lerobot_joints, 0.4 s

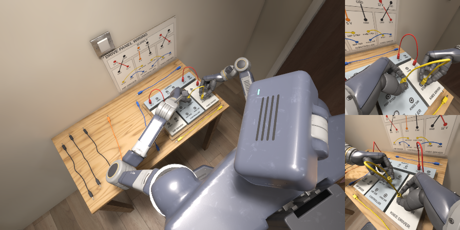R joints 34 25 -19 87 62 -99 -7, 461 -155 77, -36 63 -69, 90 43 -8, 2, tips 15 34 124, 16 57 126, 7 45 64, -10 43 56, -22 41 51. L joints 34 49 -87 98 40 -45 71, 479 -78 88, -12 -68 -72, -99 15 2, 1, tips 15 -35 124, 16 -57 126, 7 -45 64, -11 -43 56, -22 -42 51. Torso joints 553. Base. Camera 25 229 957, 41 -19 -89, -48 -88 -3
{"right_j1.pos": 34.3, "right_j2.pos": 25.4, "right_j3.pos": -18.8, "right_j4.pos": 87.0, "right_j5.pos": 62.3, "right_j6.pos": -98.9, "right_j7.pos": -6.7, "right_grip.pos": 2, "right_thumb_x.pos": 15.2, "right_thumb_y.pos": 34.1, "right_thumb_z.pos": 124.1, "right_index_x.pos": 15.9, "right_index_y.pos": 56.6, "right_index_z.pos": 125.6, "right_middle_x.pos": 6.6, "right_middle_y.pos": 45.2, "right_middle_z.pos": 63.9, "right_ring_x.pos": -9.9, "right_ring_y.pos": 43.2, "right_ring_z.pos": 56.0, "right_little_x.pos": -21.6, "right_little_y.pos": 41.5, "right_little_z.pos": 51.1, "left_j1.pos": 34.5, "left_j2.pos": 49.1, "left_j3.pos": -86.8, "left_j4.pos": 98.5, "left_j5.pos": 40.2, "left_j6.pos": -44.6, "left_j7.pos": 70.5, "left_grip.pos": 1, "left_thumb_x.pos": 14.6, "left_thumb_y.pos": -34.7, "left_thumb_z.pos": 124.3, "left_index_x.pos": 15.8, "left_index_y.pos": -57.1, "left_index_z.pos": 125.9, "left_middle_x.pos": 6.6, "left_middle_y.pos": -45.1, "left_middle_z.pos": 63.6, "left_ring_x.pos": -10.5, "left_ring_y.pos": -42.8, "left_ring_z.pos": 56.1, "left_little_x.pos": -22.1, "left_little_y.pos": -42.1, "left_little_z.pos": 51.0, "t1.pos": 553.2, "forward.pos": 0.0, "left.pos": 0.0, "turn_left.pos": 0.0}

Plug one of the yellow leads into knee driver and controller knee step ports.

{"right_j1.pos": 34.3, "right_j2.pos": 25.3, "right_j3.pos": -18.9, "right_j4.pos": 86.9, "right_j5.pos": 62.2, "right_j6.pos": -98.8, "right_j7.pos": -6.8, "right_grip.pos": 0, "right_thumb_x.pos": 15.8, "right_thumb_y.pos": 42.2, "right_thumb_z.pos": 121.5, "right_index_x.pos": 16.9, "right_index_y.pos": 48.7, "right_index_z.pos": 123.0, "right_middle_x.pos": 6.5, "right_middle_y.pos": 45.2, "right_middle_z.pos": 64.0, "right_ring_x.pos": -10.2, "right_ring_y.pos": 42.6, "right_ring_z.pos": 56.0, "right_little_x.pos": -22.0, "right_little_y.pos": 41.2, "right_little_z.pos": 51.6, "left_j1.pos": 43.2, "left_j2.pos": 37.4, "left_j3.pos": -89.9, "left_j4.pos": 99.9, "left_j5.pos": 32.9, "left_j6.pos": -34.2, "left_j7.pos": 71.3, "left_grip.pos": 0, "left_thumb_x.pos": 15.7, "left_thumb_y.pos": -42.7, "left_thumb_z.pos": 122.0, "left_index_x.pos": 16.8, "left_index_y.pos": -47.9, "left_index_z.pos": 122.9, "left_middle_x.pos": 6.6, "left_middle_y.pos": -45.1, "left_middle_z.pos": 63.8, "left_ring_x.pos": -10.7, "left_ring_y.pos": -42.9, "left_ring_z.pos": 55.8, "left_little_x.pos": -21.6, "left_little_y.pos": -42.2, "left_little_z.pos": 51.1, "t1.pos": 553.4, "forward.pos": 0.0, "left.pos": 0.0, "turn_left.pos": 0.0}
